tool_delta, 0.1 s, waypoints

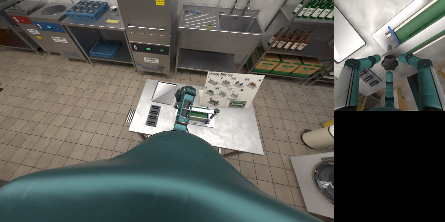R 103 720 451, 0 100 -1, 25 -1 -97, 48, tips 0 -32 152, 28 16 153, -28 16 152. Base. Camera 865, 0 88 48, 100 0 0

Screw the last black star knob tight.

R501499500500499442501t500500500i500500500m500500500 B499500500
